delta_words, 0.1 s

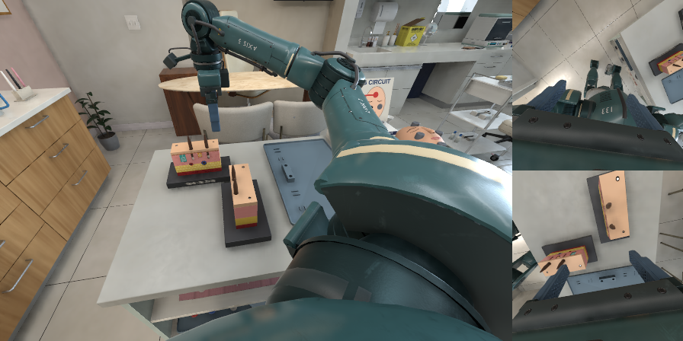R -111 236 510, 0 100 0, -19 0 98, 110. L -260 -19 -47, 0 100 0, 61 0 79, 110. Base. Head -52 40. Camera 1367, 0 64 77, 100 0 0

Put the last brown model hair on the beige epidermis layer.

R right 10 up 2 near 7 tipaway 0 open 1 L up 1 tipaway 0 B500500500
